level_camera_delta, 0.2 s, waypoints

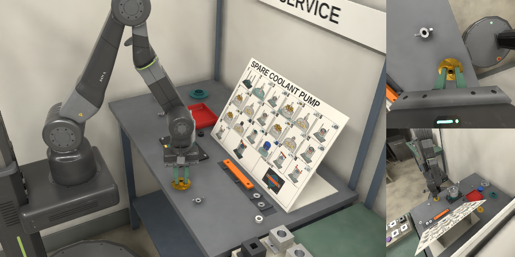R -38 849 977, 0 100 0, -99 0 -12, 20. Base. Camera 873, 0 55 83, 100 0 0

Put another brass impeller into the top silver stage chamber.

R497473506500500500480
